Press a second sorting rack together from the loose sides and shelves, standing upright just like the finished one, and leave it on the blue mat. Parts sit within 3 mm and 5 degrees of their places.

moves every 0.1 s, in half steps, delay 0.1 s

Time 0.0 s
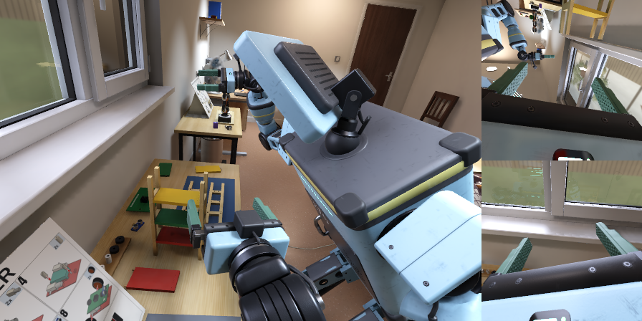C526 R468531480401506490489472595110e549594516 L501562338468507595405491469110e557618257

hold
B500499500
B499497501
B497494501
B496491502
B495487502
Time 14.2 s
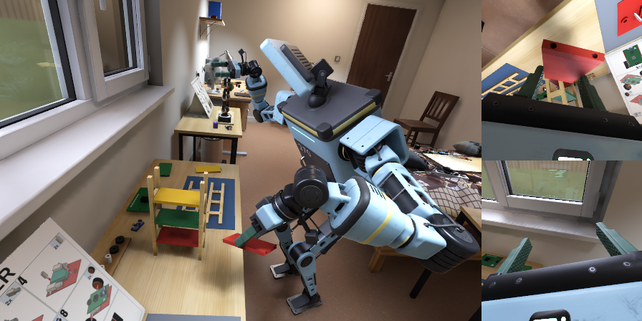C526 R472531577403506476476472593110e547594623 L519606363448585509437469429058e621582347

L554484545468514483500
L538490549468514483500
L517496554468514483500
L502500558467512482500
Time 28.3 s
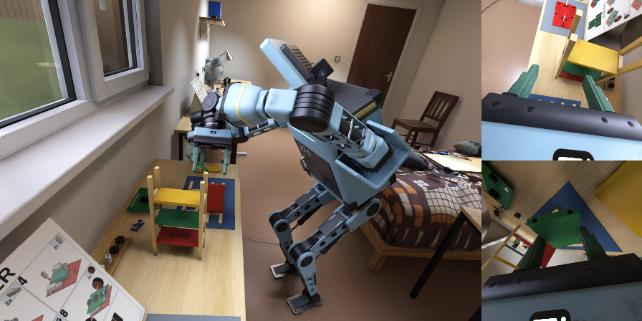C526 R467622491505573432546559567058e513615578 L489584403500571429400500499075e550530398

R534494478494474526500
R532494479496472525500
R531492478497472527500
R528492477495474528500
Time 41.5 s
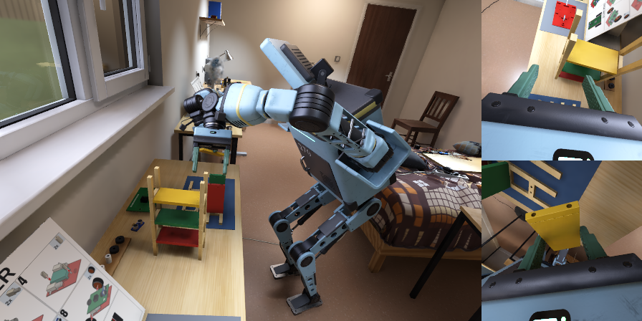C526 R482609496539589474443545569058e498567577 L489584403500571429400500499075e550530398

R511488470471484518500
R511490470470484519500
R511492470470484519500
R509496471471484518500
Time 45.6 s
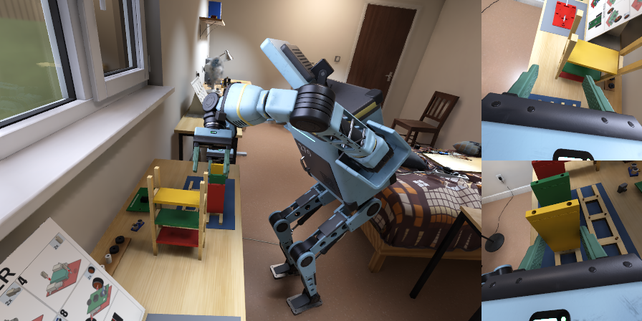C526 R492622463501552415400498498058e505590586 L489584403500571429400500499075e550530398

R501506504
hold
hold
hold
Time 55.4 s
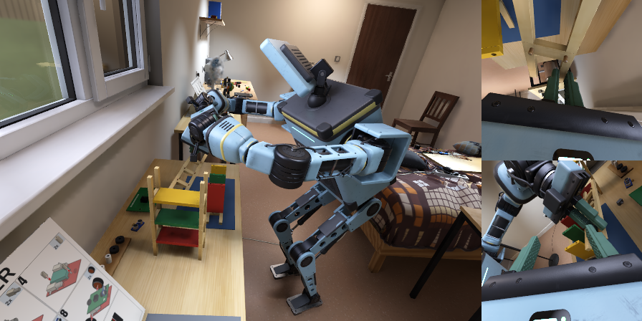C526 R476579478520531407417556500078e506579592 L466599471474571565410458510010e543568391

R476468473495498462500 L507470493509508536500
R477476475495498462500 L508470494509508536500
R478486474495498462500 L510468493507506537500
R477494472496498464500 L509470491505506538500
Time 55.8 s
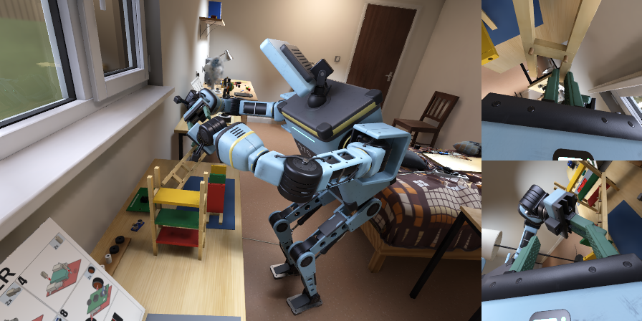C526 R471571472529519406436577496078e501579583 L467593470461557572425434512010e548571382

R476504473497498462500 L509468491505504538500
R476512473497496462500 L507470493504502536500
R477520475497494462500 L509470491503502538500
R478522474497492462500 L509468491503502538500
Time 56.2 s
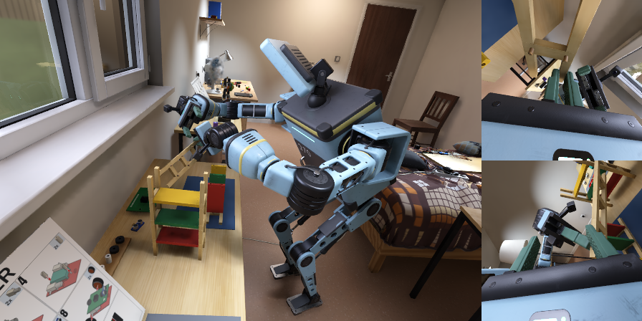C526 R466571466535508407460592493078e498583573 L469586468449542575447416511010e554575375

R478524474499492464500 L509468491503500538500e524502475
R477526472500492463500 L509468491501498539500e522502479
R478524469501490464500 L510468490501496539500
R484522465501490467500 L510470490501496536500
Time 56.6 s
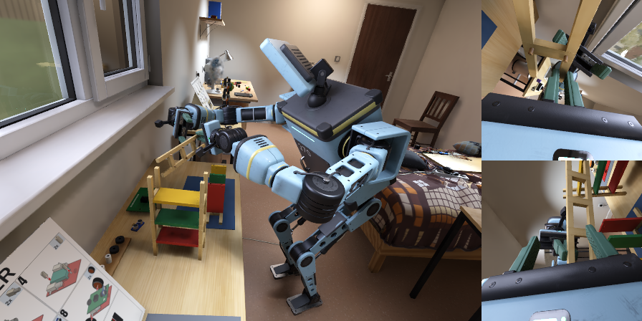C526 R461576461541496409488599490078e496587561 L471579466439524575474404510010e559576370

R499514461501492477500 L507476493500498527500
R510504463 L505484496498498518500
R511496477 L503492498500498510500
hold
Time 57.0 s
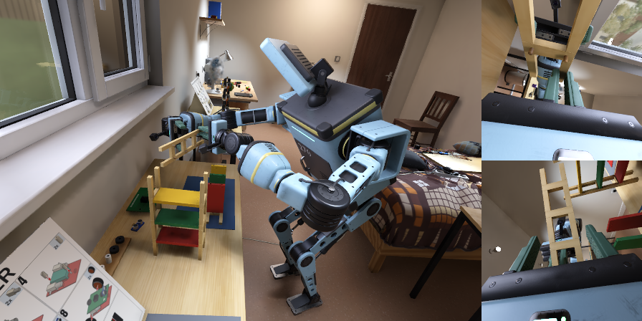C526 R460579453546489412506599490078e496588549 L472574464433511574494401510010e562580368

hold
hold
hold
R518494470
R534488441501502502500
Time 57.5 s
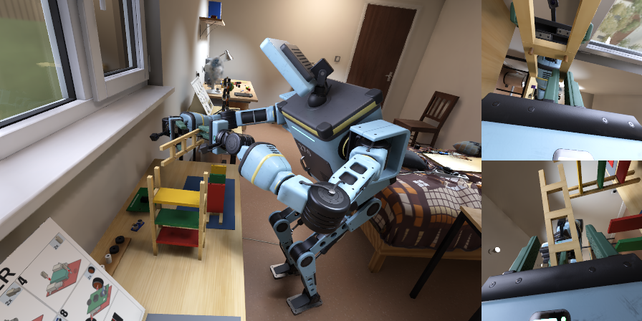C526 R461579452545489412505599491078e496588549 L473573464433510573495401509010e562581368

R536490437
R525492452
R513496473
hold
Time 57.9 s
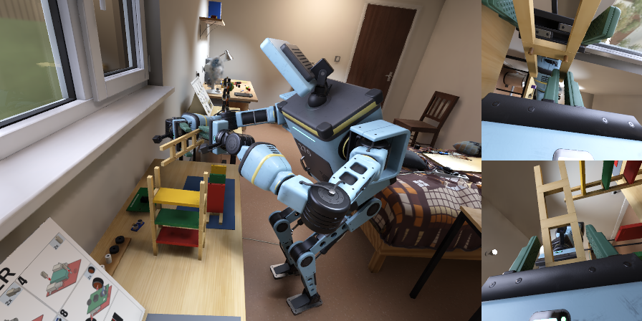C526 R467577440545490411504599491078e496588544 L473574464433510573495401509010e562581368

hold
R500500500500500500460
R500500500500500500460
R500500500500500500460
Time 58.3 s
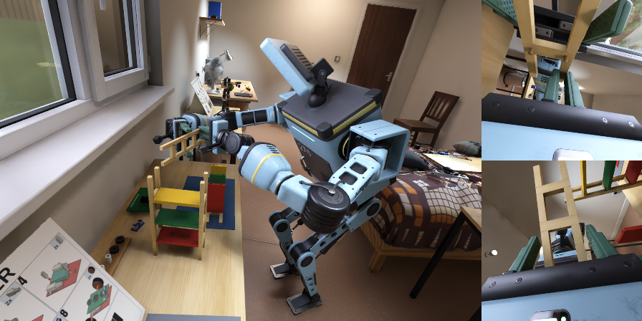C526 R468577439545490411504599491076e496588544 L473574464433510573495401509010e562581368

R500500500500500500460
R500500500500500500490
R500500500500500500490
R500500500500500500490
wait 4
L500500500500500500517
hold
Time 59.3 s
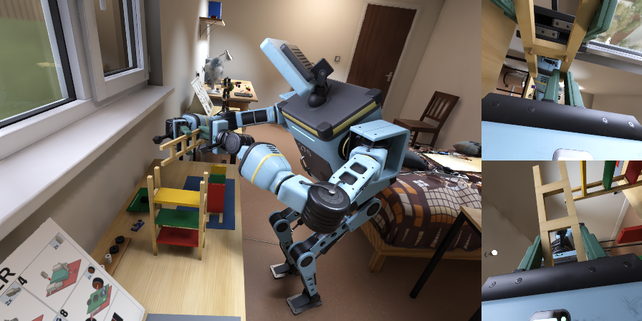C526 R468577439545490411504599491059e496588544 L473574464433510573495401509010e562581368

hold
hold
L509500491
L524496475
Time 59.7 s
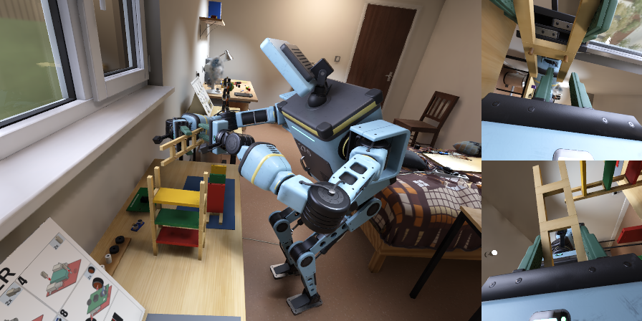C526 R468577439545490411504599491059e496588544 L473574464433510573495401509027e562581368

R503502500501502504500 L542494452
R508504501501504512500 L562490433e576466441
R512508503502506520500e495490528 L571490427501500494497
R516512505503506528500 L572488429504498485500
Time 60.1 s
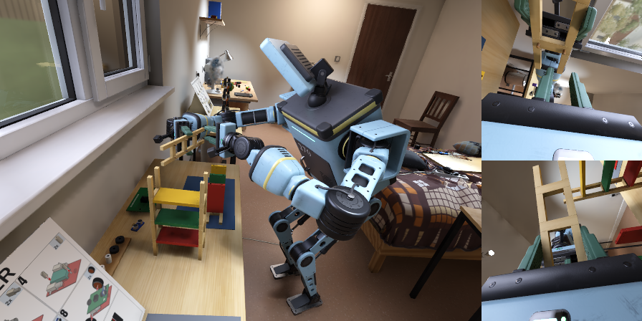C526 R468577439544492410500600491059e496588546 L481573454433510573495401509027e572578360

R517512507505506534500 L559492445507498475500
R517516507506508535500 L540498466510500466500
R519516509507506537500 L524500482510500463497
R519516509506504535500 L517500493510498463500
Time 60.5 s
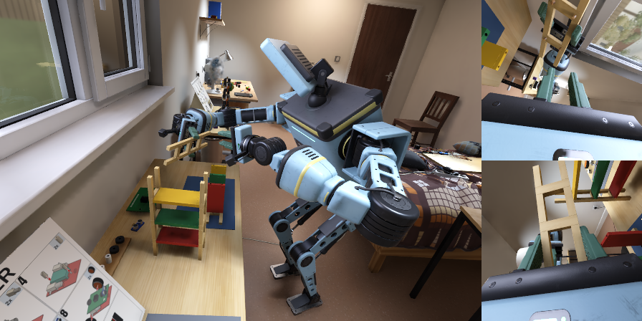C526 R472580440539505408477597495059e495586553 L494571442434518573478402504024e587572351

R517512507506504535500 L514500495510494463500
R517514507507502537500 L511500495507494463500
R519514509509502536500 L512502496507494463495
R519516509509500536500 L512502496509492464500
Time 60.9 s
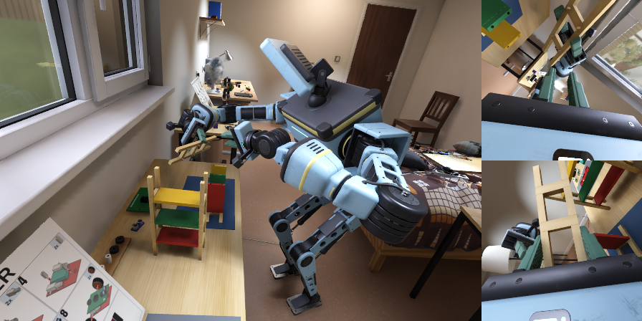C526 R476583442533520408451587501059e495582559 L497571440439530573452412496021e588568351

R519516509509498536500 L512502496509490464500e500470503
R519514509509498536500 L511500495507490463500e497472502
R519514509510498535500 L511500495506488464495e495474504
R519518509512496533500 L512504496506488464500
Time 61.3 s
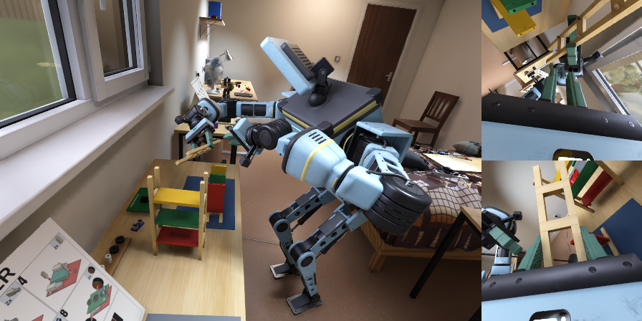C526 R480586443526533409429571506059e495576564 L499571439444542571431429487016e588563351

R516508508511494536500 L512498496505488466500
R517516510513494535500 L513502493504486465500
R519512509512494533500 L513500493504484465497
R519512509512492533500 L514500495504484465500
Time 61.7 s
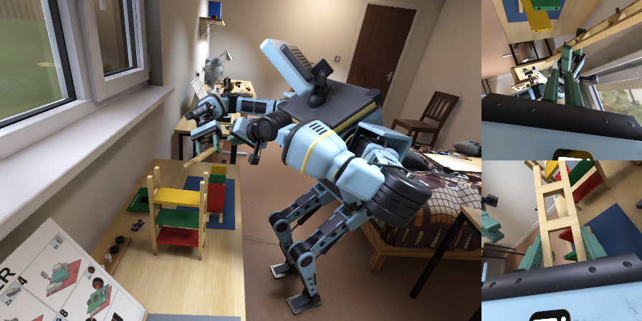C526 R484590445518547414413549509059e495569567 L502572438450554568416450477011e587558352

R517514510513490535500 L512502496504484465500
R517514510515490534500e504454502 L511502495503482466500
R518514512515490531500e504454499 L513500493501480467500
R518512512515490531500e503462493 L514500495501480467500
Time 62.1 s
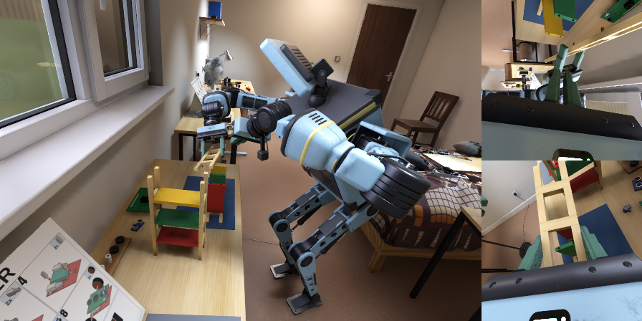C526 R488593447510559420403525506059e496561567 L505572437457564564410474465007e586554353

R517522510515488528500 L514512495502480469493
R516534508515488524500 L511530495501482470500e500486503
R511536505510492517500 L508540494499486478500e498496501
R505532504 L503546498e499508498
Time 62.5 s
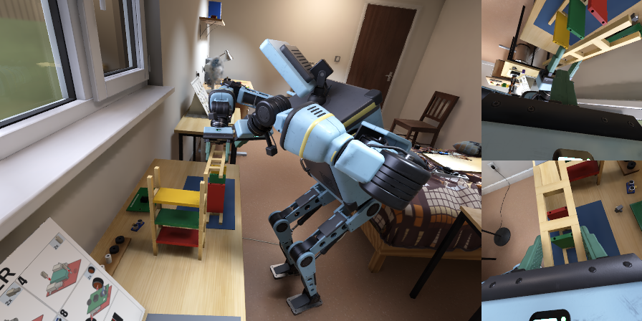C526 R491598449503569428400504500059e496555566 L508575436464573559413496451000e585550355

R501520502501500502500 L502536499500498497500
R500508500 L500516500
hold
R500500500
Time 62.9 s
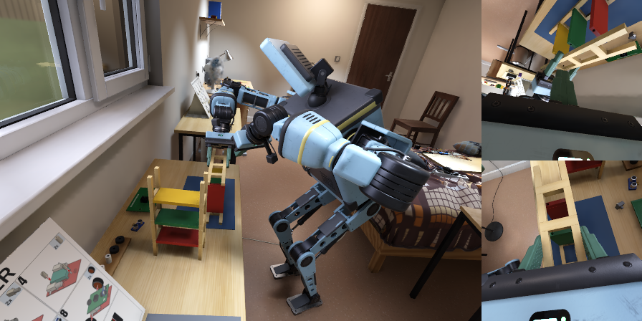C526 R492602450501571429400500498059e496555565 L508582436466574557414500449000e585552354

L500500500
R500506500
R503514500498500501500
R503518500
R500516500
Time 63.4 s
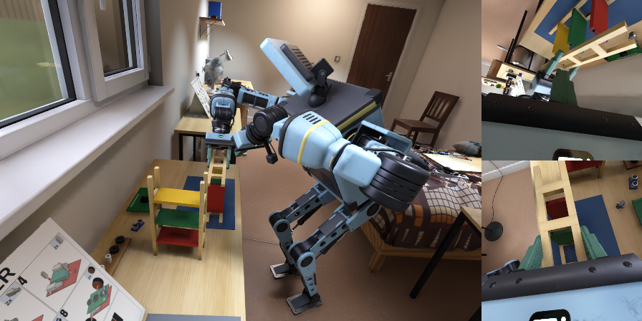C526 R492604450501571429400499498059e496556565 L508582436465574557414500449000e585552354

R500514500 L492506496
R500512500 L478516486
R500512500 L458528476
R500512500 L439538467
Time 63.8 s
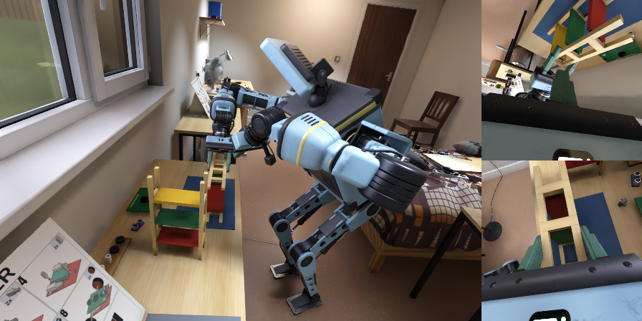C526 R492607450501570429400499498059e496558565 L506583435465574557414500449000e584553354

R500510500 L439548470
R500510500 L449556485
R500508500 L467550499
L485536506
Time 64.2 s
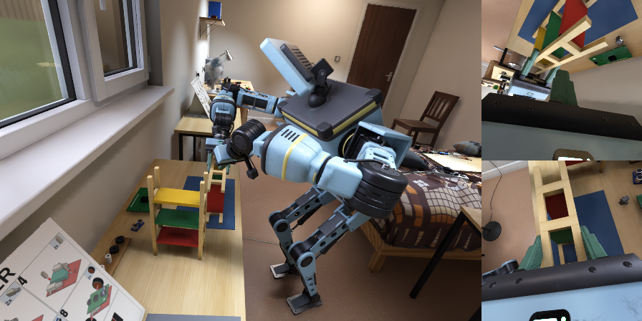C526 R492610450501570429400499498059e495559565 L494593429466574558414500449000e578559356

L495520506
L500508503
L500502500
hold
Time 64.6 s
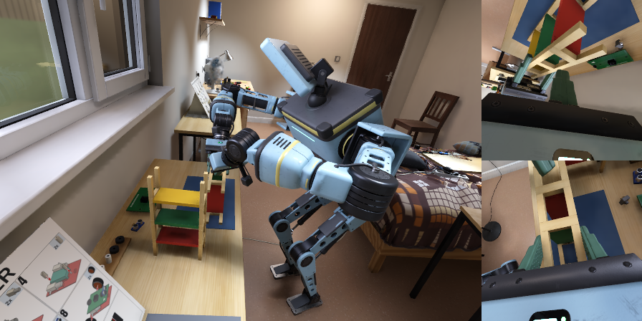C526 R492610450501570429400499498059e495559565 L492598430466574557414500449000e576561357

hold
R500506500 L498516501e502500499
R500510500 L498532501
R500514500 L498530501
R500516500 L500520500
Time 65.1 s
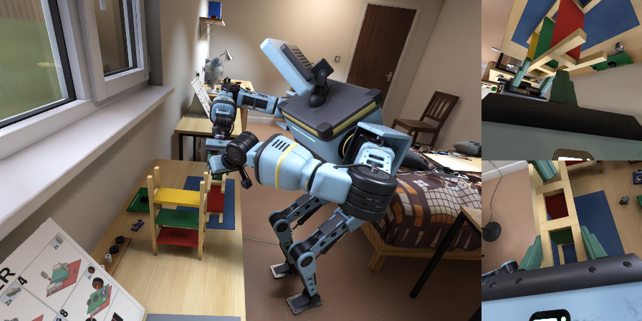C526 R492610450501570428400499498059e495560565 L492602430466574557414500449000e576562357

L500514500
L499514498
R500516500 L499514498
hold
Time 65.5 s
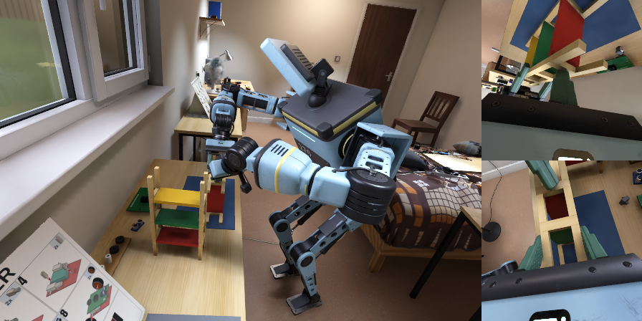C526 R492610450500570428400499498059e495560565 L492605430465574557414499449000e576563357

L499514498
L499510498
R500508500 L499492498
R500502500 L501470494
R500496500 L512446476
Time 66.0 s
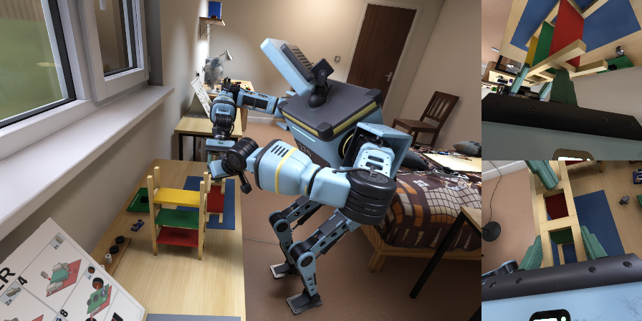C526 R492610450500570428400499498059e495560565 L492605430465574557414500449000e576563357

R500494500 L526440457
R500494500 L521462468
hold
L500500500
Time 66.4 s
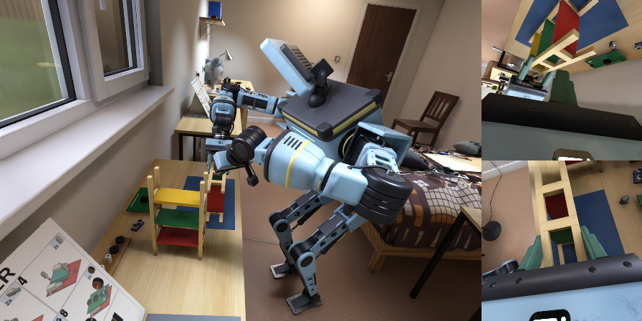C526 R492610450501570429400499498059e495559565 L495594424465574557414500448000e581560354

hold
hold
hold
R500498500
R500496500
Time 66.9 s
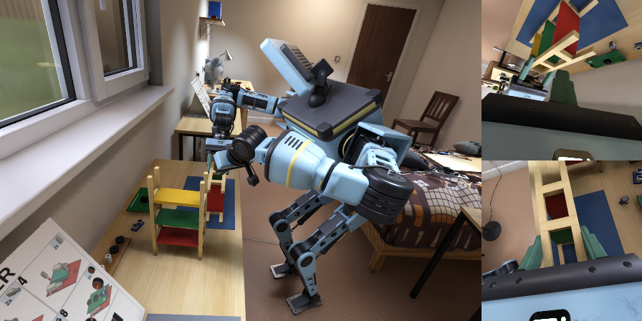C526 R492609450501570429400499498059e495559565 L495594424466574557414500449000e581560354

hold
hold
hold
R500482500e500502500 L531476512e520482493
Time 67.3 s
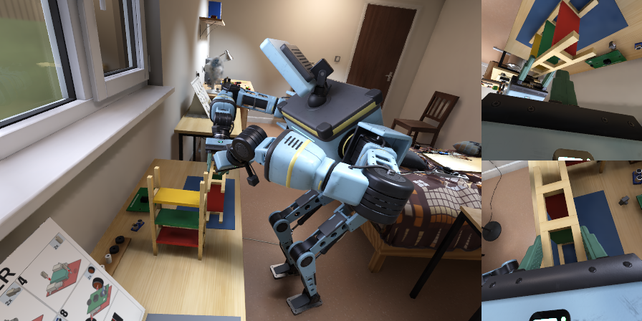C526 R492609450501570429400499498059e495559565 L495594424466574557414500449000e581560354

R500460500e501502504 L564452523e539470486
R503434500 L579440527
R501420502501498504500 L575446525
R500432503506494515500e512430496 L545468514
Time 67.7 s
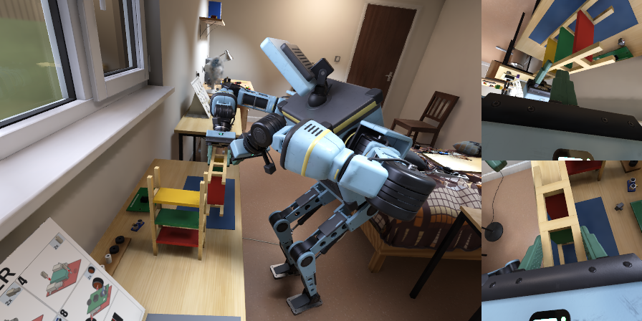C526 R493599450501571429400499498059e496558566 L508584428465574557414499448000e588555352

R501450504509490526500
R503474508511488532500
R504494509512486531500
R503502508514486529500 L501500502
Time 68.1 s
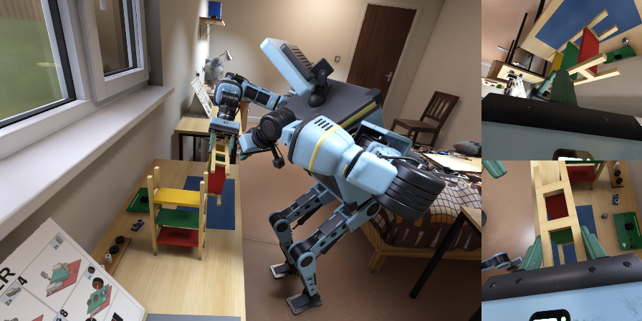C526 R493590451492575434403480490059e498546565 L512582429465574557414500449000e591554351

R503504508515486531500
R504502509515486531500
R504504509517484530500
R504504509518484529500
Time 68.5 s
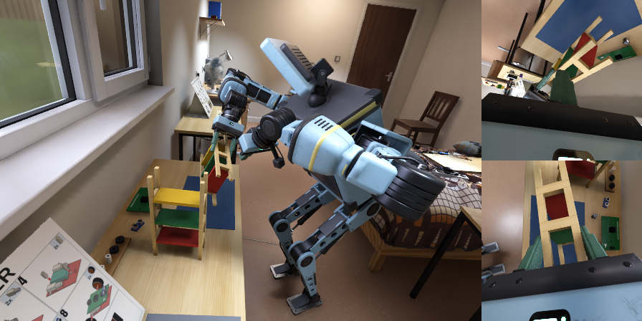C526 R494591453481579442411461476059e499541562 L512582430466574557414500449000e591554351

R504504509518484529500e510470480
R504502509520484528500e509474481
R504500509520484528500e500496483
R504502509522484526500e499498481
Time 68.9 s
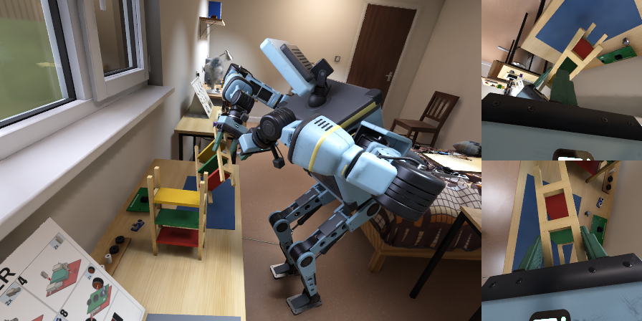C526 R495592455470582451425448459059e501535558 L512582430465574557414500449000e591554351

R504504509520484525500e502492479
R504502509522484524500e499498478
R504502509523484525500e500498476
R504504509524484522500
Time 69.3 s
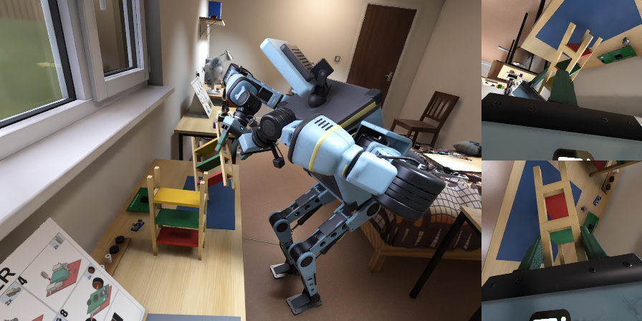C526 R495593457460583460441444442059e501535554 L512582430465574557414500449000e591554351

R504502509525484521500e504490475
R503502510525484521500e500502473
R504502509525484521500e503496470
R504502509527484520500e509484469
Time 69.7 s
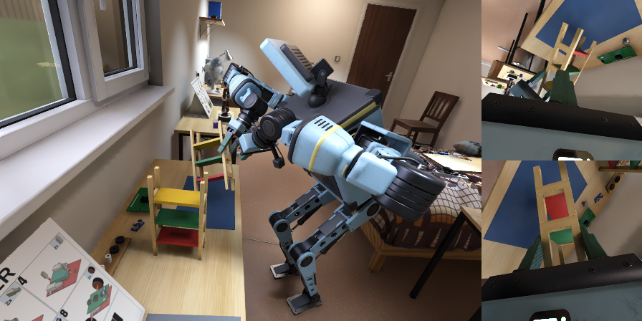C526 R496594459451582471458448426059e501534548 L512582430466574557414500449000e591554351

R505500511528484519500e505494469
R505500511530486518500e499506471
R504502509529486516500
R504502509529484516500
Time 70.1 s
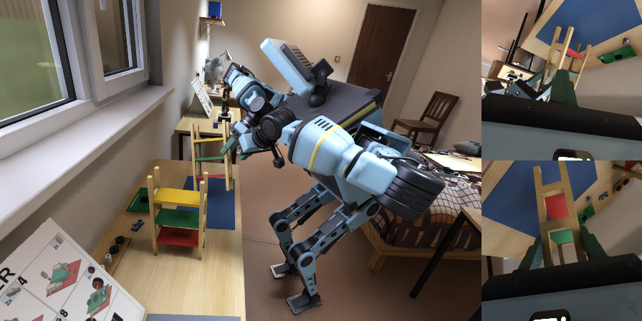C526 R497594461443580482473461412059e502533542 L512582430466574557414500449000e591554351

R504500509530484518500e508494467
R505500511531486515500e503508466 L500500500
R504502509532486514500e504504468
R504506509534486513500
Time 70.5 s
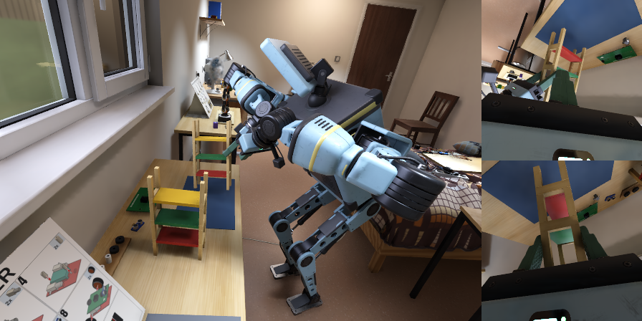C526 R498594463435576494487481403059e503533535 L512582430465574557414500449000e591554351

R507514510531488512500
R505532506520492508500
R502548503511496505500
R501546502
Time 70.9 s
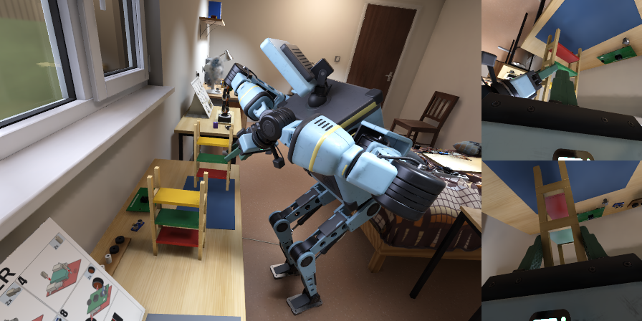C526 R499599465430572503495499400059e504533528 L512582430465574557414500449000e591554351

R501532502
R500518500
R501510502
hold
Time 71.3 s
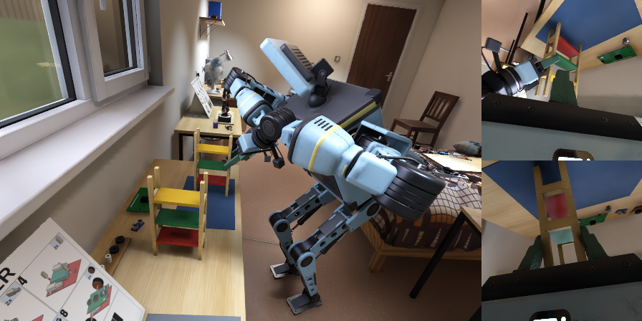C526 R499606465430571503496500400059e503537525 L512582430466574557414500449000e591554351

R500500500
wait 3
R500502500
R500504500
hold
